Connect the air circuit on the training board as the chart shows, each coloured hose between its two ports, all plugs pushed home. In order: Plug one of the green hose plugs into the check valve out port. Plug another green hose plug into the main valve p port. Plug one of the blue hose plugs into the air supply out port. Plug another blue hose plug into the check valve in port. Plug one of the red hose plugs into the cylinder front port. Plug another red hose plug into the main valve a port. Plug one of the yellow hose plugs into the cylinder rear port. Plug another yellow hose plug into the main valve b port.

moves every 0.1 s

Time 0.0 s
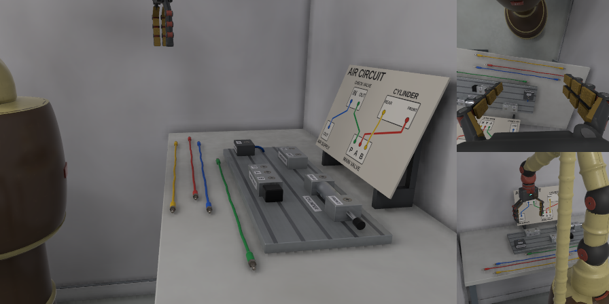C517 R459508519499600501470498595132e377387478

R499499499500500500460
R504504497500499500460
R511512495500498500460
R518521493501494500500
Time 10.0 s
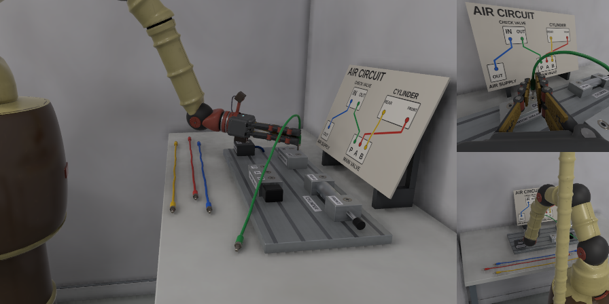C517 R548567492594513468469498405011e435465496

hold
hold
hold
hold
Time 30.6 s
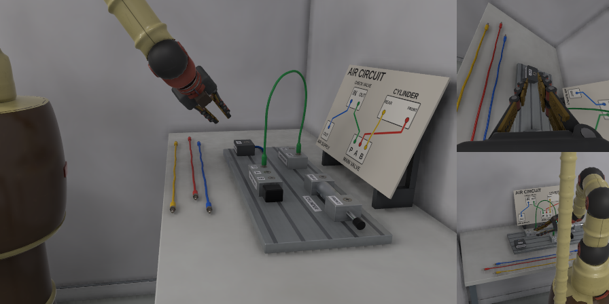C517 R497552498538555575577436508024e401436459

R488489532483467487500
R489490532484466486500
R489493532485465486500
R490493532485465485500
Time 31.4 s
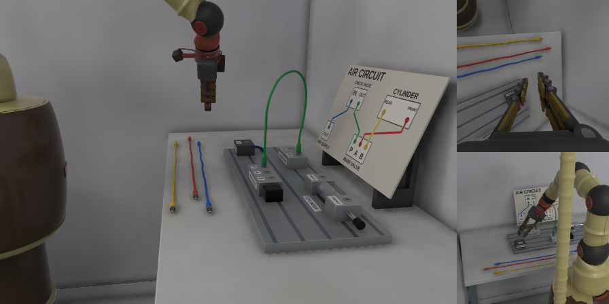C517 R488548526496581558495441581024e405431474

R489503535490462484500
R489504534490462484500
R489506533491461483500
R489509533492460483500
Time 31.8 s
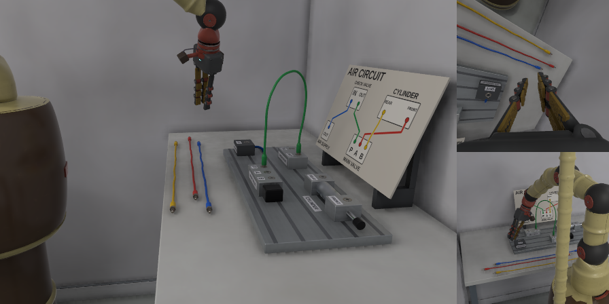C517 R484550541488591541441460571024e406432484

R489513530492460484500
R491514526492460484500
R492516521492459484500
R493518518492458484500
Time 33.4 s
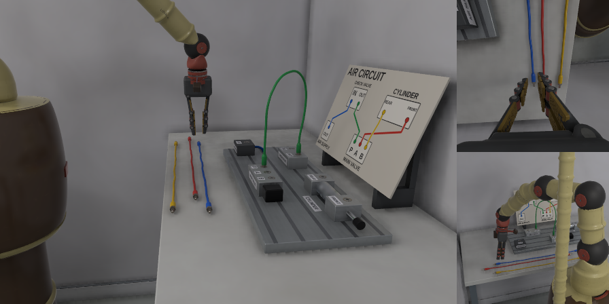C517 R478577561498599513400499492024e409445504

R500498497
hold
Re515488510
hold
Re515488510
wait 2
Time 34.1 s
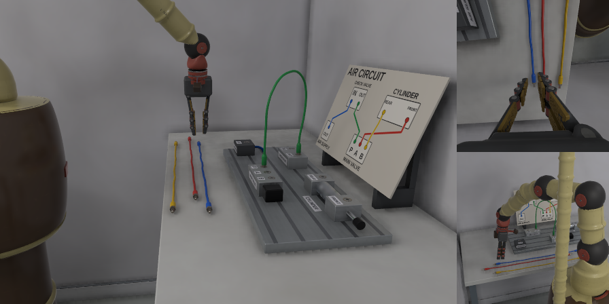C517 R478577560498599513400499493024e409445504

R499505501500499500500
R498512503501498500500
R498518504501497501500
R499517504
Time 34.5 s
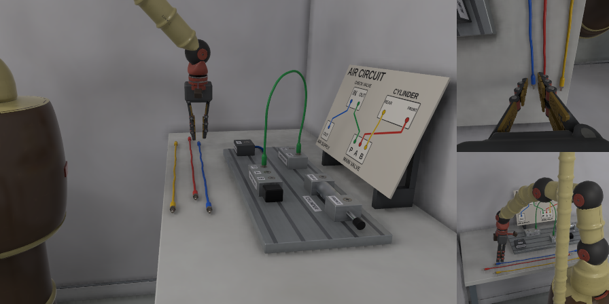C517 R478582561497599513401498490024e410448505

R499515503500499500500
R498512501
R498508500
R499505499
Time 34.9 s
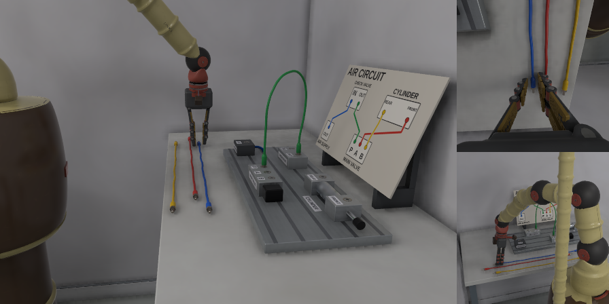C517 R478588563496599513401498489024e412452507

hold
hold
hold
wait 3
R499499499500500500476
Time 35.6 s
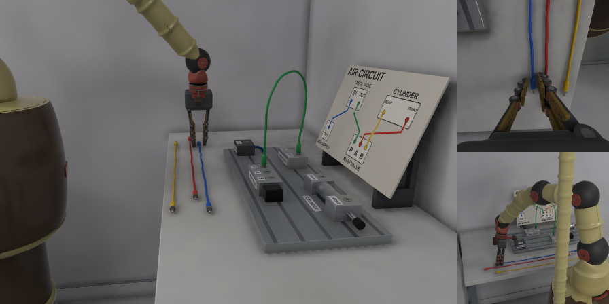C517 R478588563496599513401498489024e412452507

R499500499
R499501499
hold
hold
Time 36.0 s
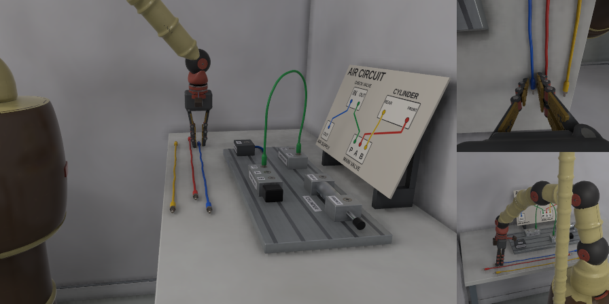C517 R477589563496599513401498489016e413452508

R500499498
hold
hold
R499499499
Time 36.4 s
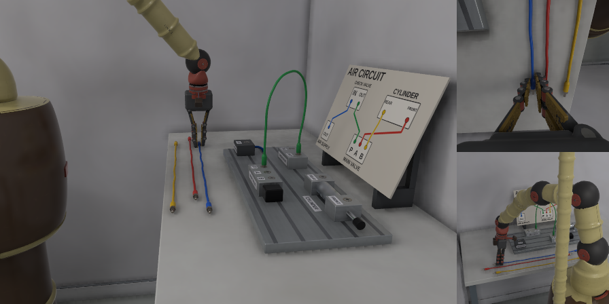C517 R478589563496599513401498489012e413452507

R499497499
R499487499
R500474498500499499500
R502465497495497497500
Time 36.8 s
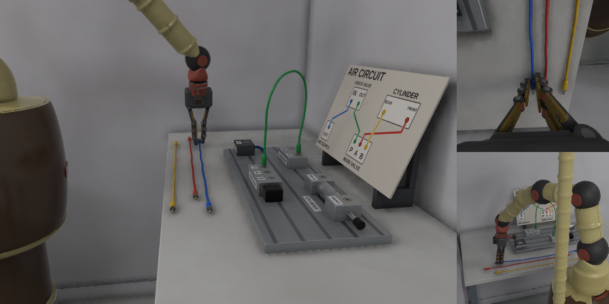C517 R478585563497599513401499489011e411450507

R502465496490495494500
R503470497486494492500
R504476496484493491500
R505479494483493491500
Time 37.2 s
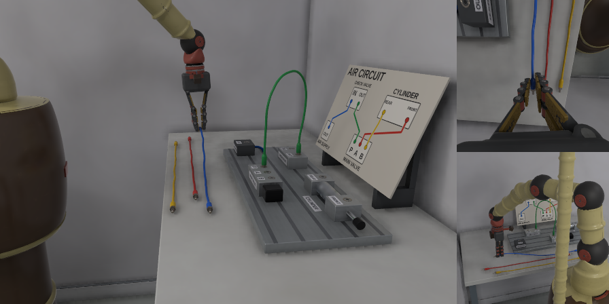C517 R479573561506600497402505481011e407443509

R507480493483493491500
R509480492483492490500
R510483490483492490500
R511484489483492490500
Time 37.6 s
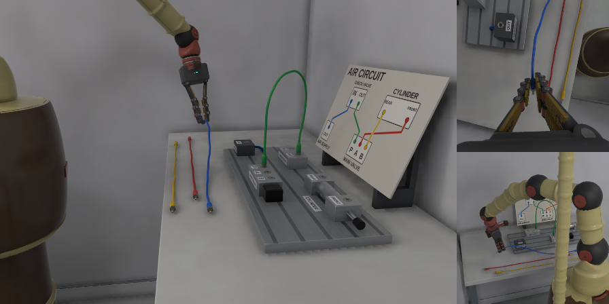C517 R482567558519595476406511468011e404442514

R511486488483493490500
R513489487483493490500
R513492486484492490500
R514493485484492490500
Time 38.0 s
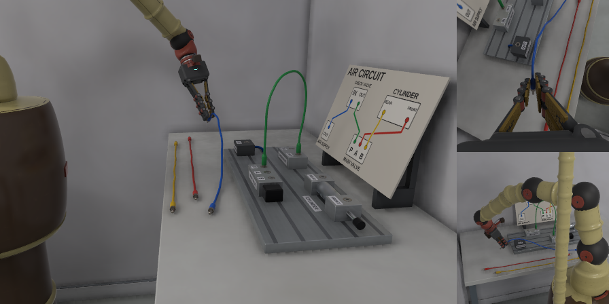C517 R487563553534584458411514456011e403445518

R513494485483492490500
R513496485483492490500
R513497485483492490500
R513497484484492490500
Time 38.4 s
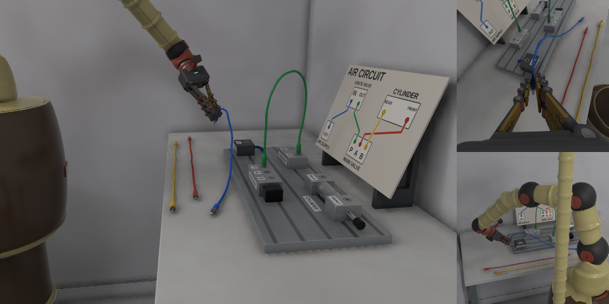C517 R493561547548568445418513444011e403450522

R513496484484492490500
R514496484483492490500
R515497484483492489500
R516498484483492489500
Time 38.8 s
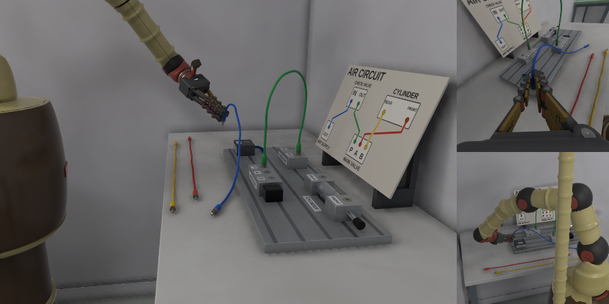C517 R499560541562548438426509433011e403456524

R516499484484492490500
R516499484484492490500
R516501483484492490500
R520505481486493491500
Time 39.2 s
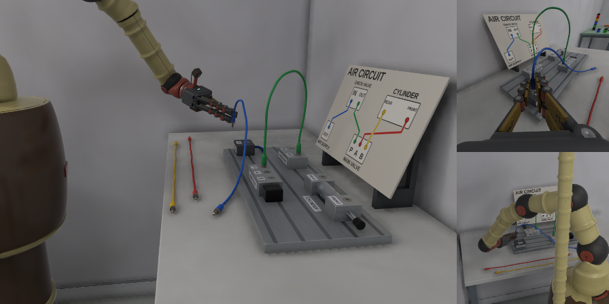C517 R506560535573525437434502424011e406465525

R523510479488494493500
R521515481
R514517486
R507510492
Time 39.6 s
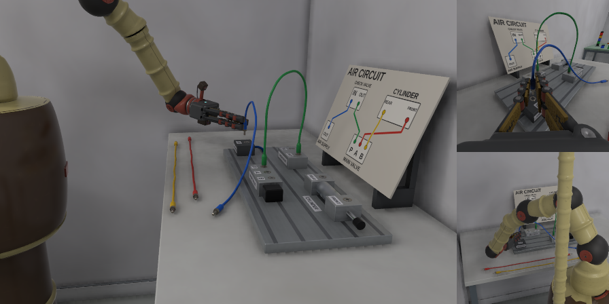C517 R514566528578514438438497421011e412474524

R501503497
Re497512497
hold
Re499511498
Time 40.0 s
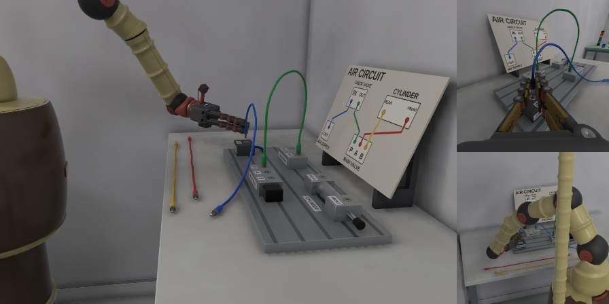C517 R514567527578514439438498421011e411476523

hold
hold
hold
hold
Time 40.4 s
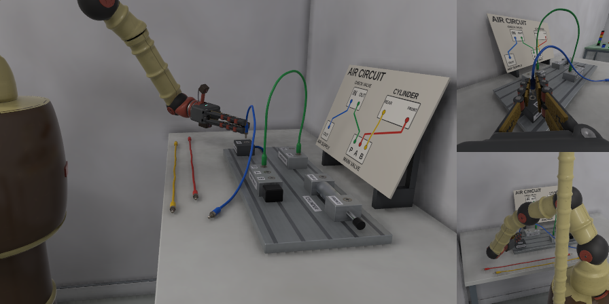C517 R514567527578514439438498421011e411476523

hold
hold
hold
hold
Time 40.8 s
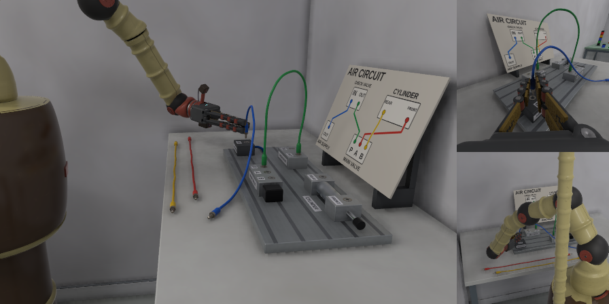C517 R514567527578514439438498421011e411476523

hold
hold
hold
hold
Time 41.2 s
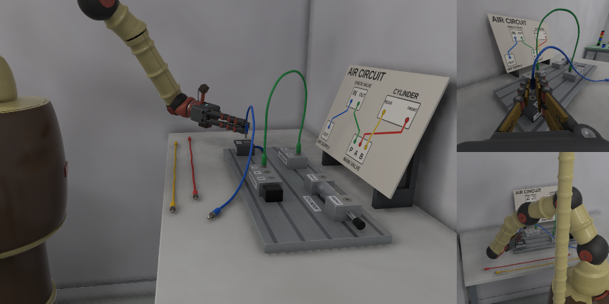C517 R514567527578514439438498421011e411476523

hold
R500502499
R501506499
R500508499
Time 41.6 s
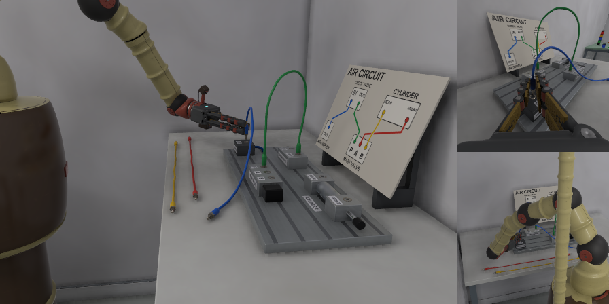C517 R514569527578514439438498421011e412477523

R500505500
R499504500
R499504499
R498505498
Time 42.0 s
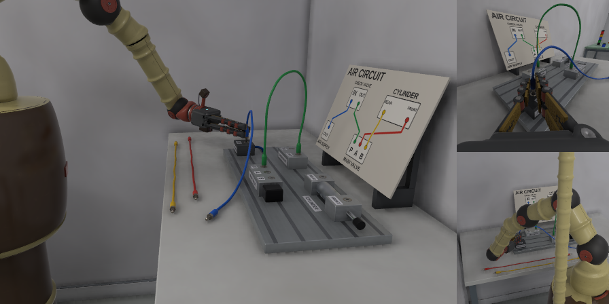C517 R515571528578514439438498421011e412479524

R498507498
R498507498500500501500
hold
hold
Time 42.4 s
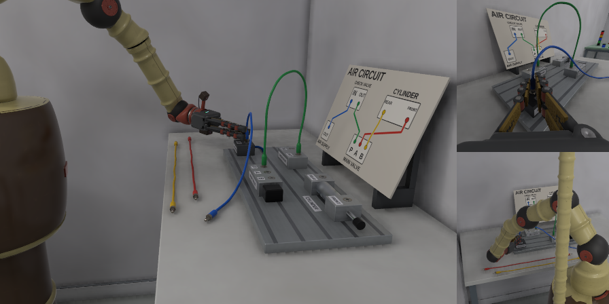C517 R515573528578513439438498421011e413481524

hold
hold
hold
hold
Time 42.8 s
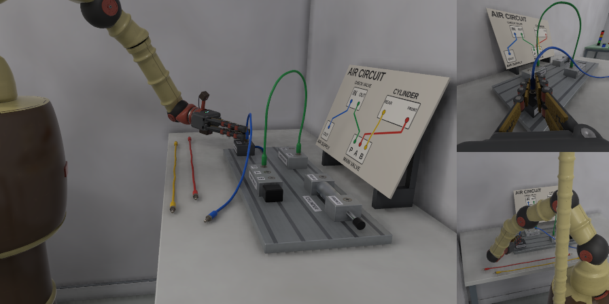C517 R515573528578513439438498421011e413481524

hold
hold
Re499507500
hold
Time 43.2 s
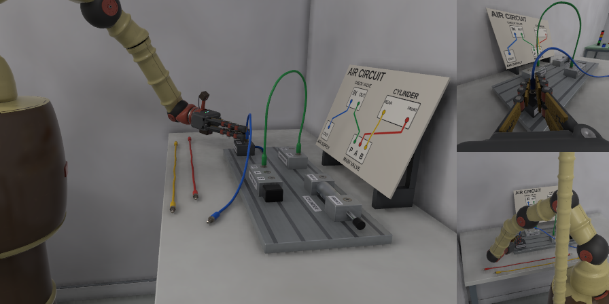C517 R515573528578513439438498421011e413481524

hold
R499502499
R499504499
R499507499
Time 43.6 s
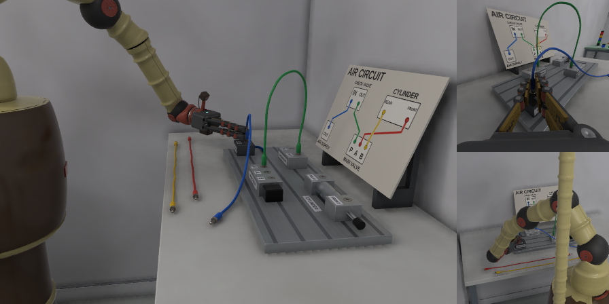C517 R515573528578513438438498421011e413482524

R498509499
R499511498
R499510498
hold
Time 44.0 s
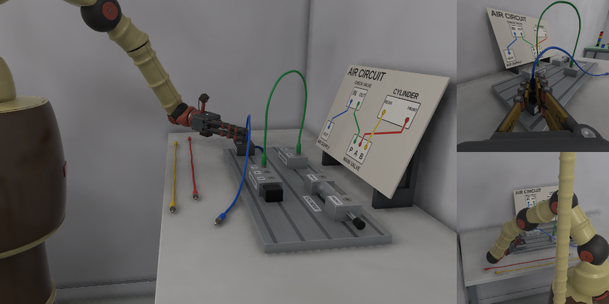C517 R515574528578512438438498422011e413484525

R499509499
hold
R498509499
R499506498
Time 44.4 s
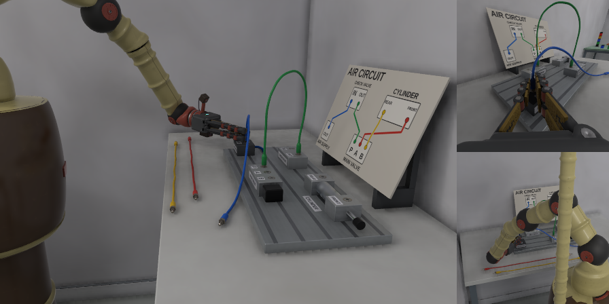C517 R515574528578511438438498422011e413485525

R499502498
R499500498
R499499499
hold
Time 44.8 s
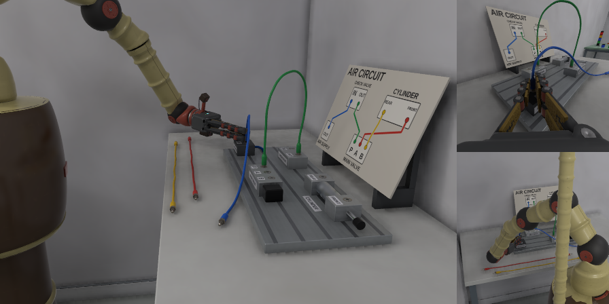C517 R515574528578513438438497422011e413483525

R499499499
hold
hold
R499499499501499500516
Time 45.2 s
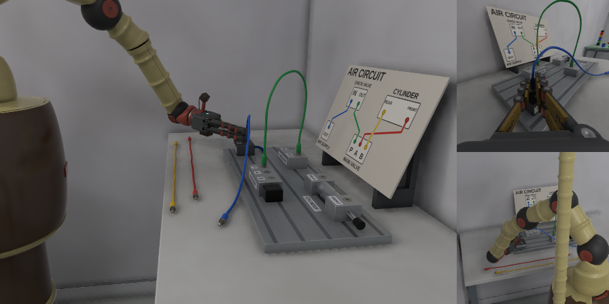C517 R515574528578513438438497421011e413482524

hold
hold
hold
hold
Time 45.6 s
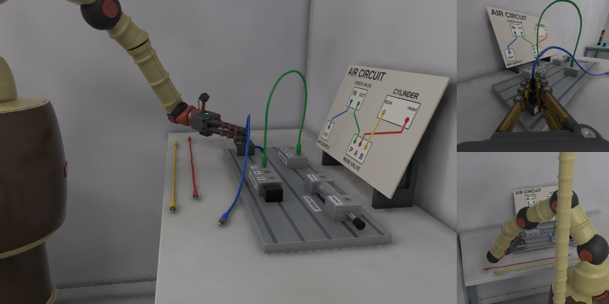C517 R515574528578513439439498421012e413482524

hold
hold
hold
R493496500
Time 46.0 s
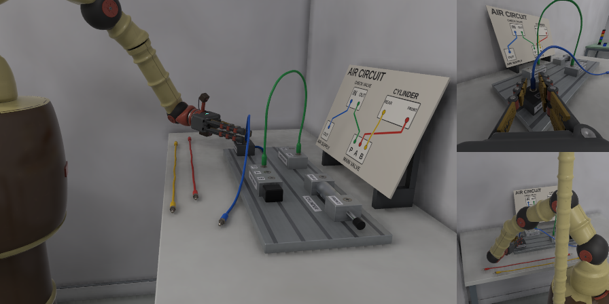C517 R515574528578513439439498421028e413482524

R483493503
R471488497
R464484482
R463482466504502499500
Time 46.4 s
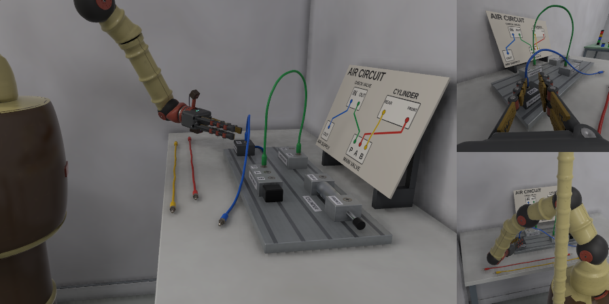C517 R505571526578514440439498421028e407475523

R468481458513506498500
R476483461521511495500
R484486469528515493500
R488489474530519492500
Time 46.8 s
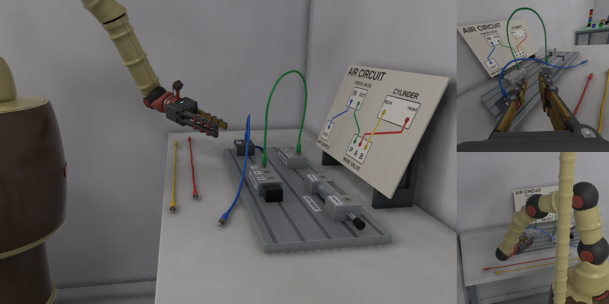C517 R494565512573525436432521430028e401461514

R488488473530522492500
R487488469529524491500
R488487466527526490500
R489487466526527490500
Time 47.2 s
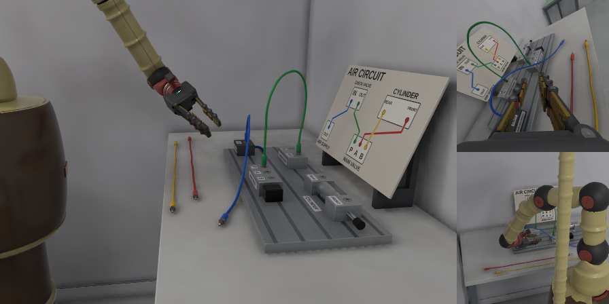C517 R490562503559541431421549462028e398451505

R491489466525528490500
R493490467523529489500
R495491466521531488500
R497491466520532488500
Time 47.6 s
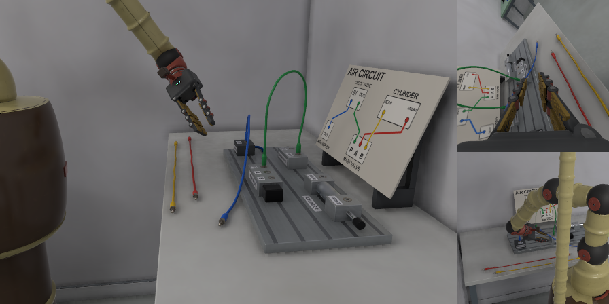C517 R486558489537559428428567518028e397444496

R499492466519532487500
R499492467518532487500
R500493468517533487500
R502494467516535486500
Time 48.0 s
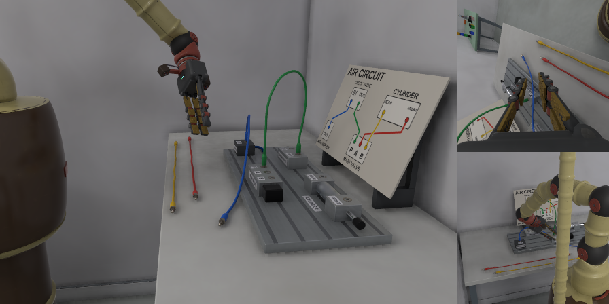C517 R486555476517572433459567562028e399440488

R504495466515536486500
R505496466514536486500
R507497466513536485500
R509499467512537485500
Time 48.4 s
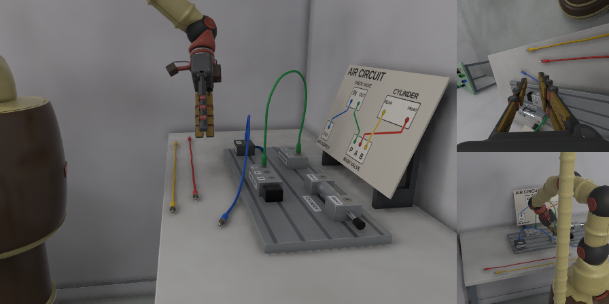C517 R488554464503582442502558582028e402439480

R511500467511538485500
R512501468511539485500
R512503469510539485500
R511503469509539485500
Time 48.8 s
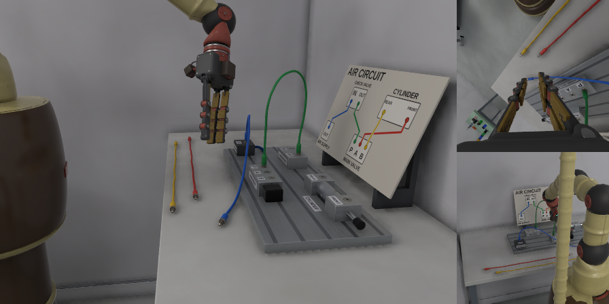C517 R494555450493591459562536570028e407440472

R510505469509540485500
R509506471508541485500
R508507475508541486500
R506509478508542486500
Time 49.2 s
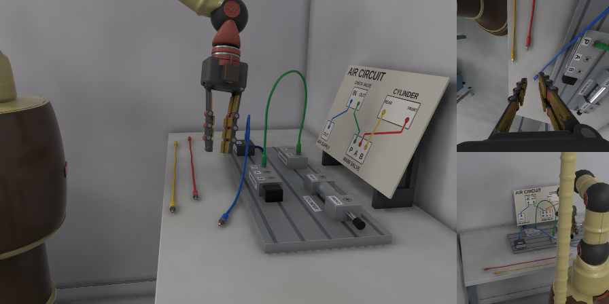C517 R498558438493596474596514526028e411442463

R505512478508542486500
R504519477506536489500
R505529476504524493500
R505535479502513496500
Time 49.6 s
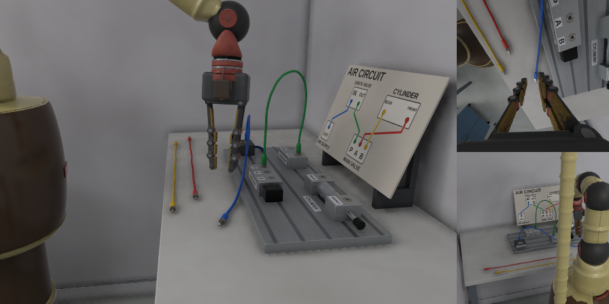C517 R500566428497599486597500478028e413446456

R502533486
R500521494
hold
hold
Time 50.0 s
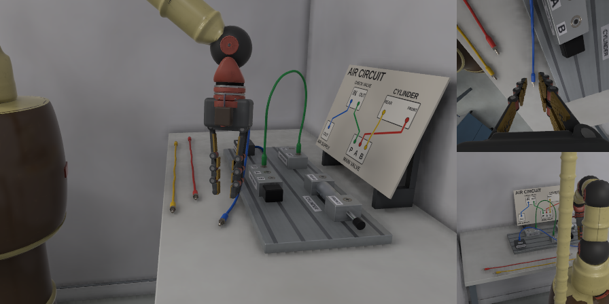C517 R501576424498599487596499473028e416451453

hold
hold
R499499500
hold
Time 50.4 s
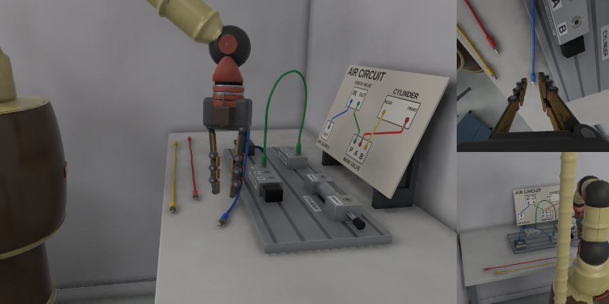C517 R501576424498599486596498474028e416451453

R498499501
hold
R499498502
hold
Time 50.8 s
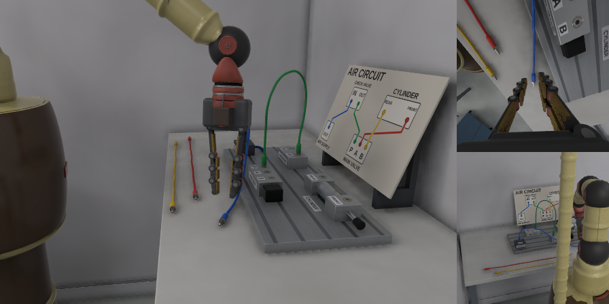C517 R501577424498599486596498474028e416451453

R499498501
hold
R498500500
R499505498500501500500
R500512496500502500500
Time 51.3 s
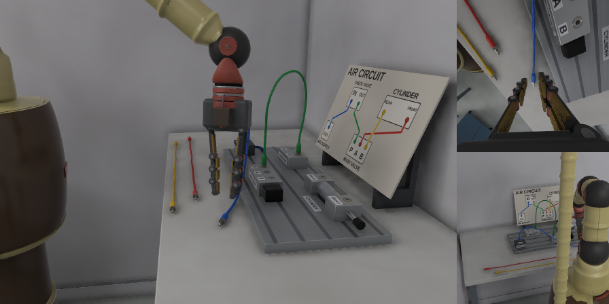C517 R501577424498599486596498473028e417452453

R500516495
R499517496500501500500
R498516497
R498513498500501499500
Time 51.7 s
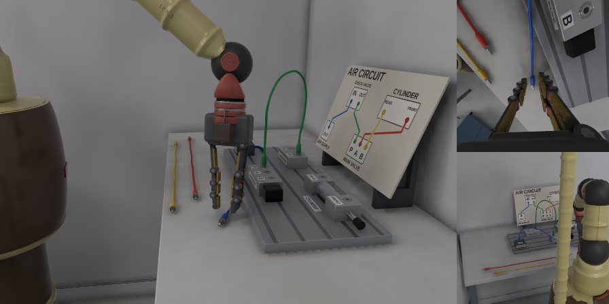C517 R501585422497599486596499471028e419456452

R498509499
R498506500
hold
hold
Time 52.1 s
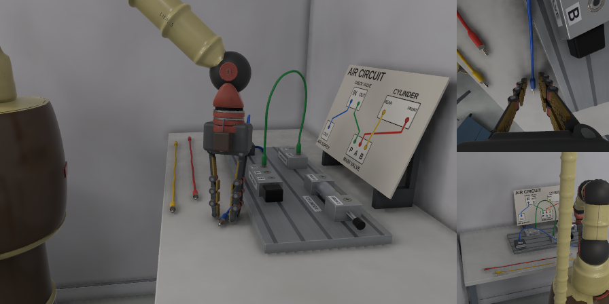C517 R501588422498599487596498471028e420458451

hold
hold
hold
R499499500500500500472
R499500500
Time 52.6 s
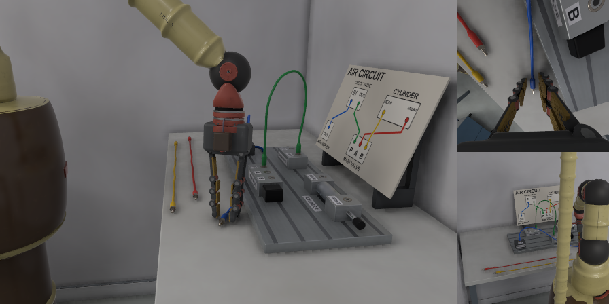C517 R501588422498599487596498471028e420458451

R499500501
R499500501
R499499501
hold
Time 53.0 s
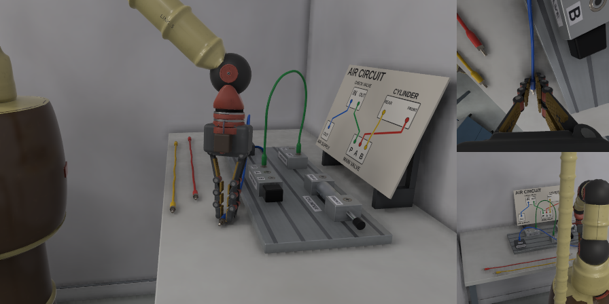C517 R501589422498599487596498471012e421458451

hold
hold
hold
R499496501
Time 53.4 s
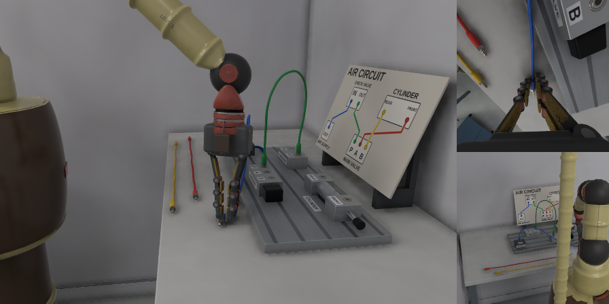C517 R501589422498599487596498471012e421458451

R498486501
R498472502
R498457505503501498500
R497450510506503495500
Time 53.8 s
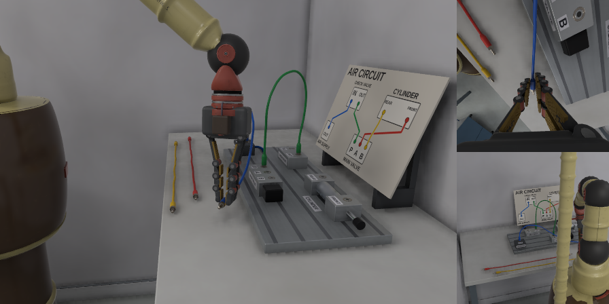C517 R501578423500599489595496470012e417452452

R494450515511504492500
R492456521514506490500
R491465529516507489500
R490475536516507489500
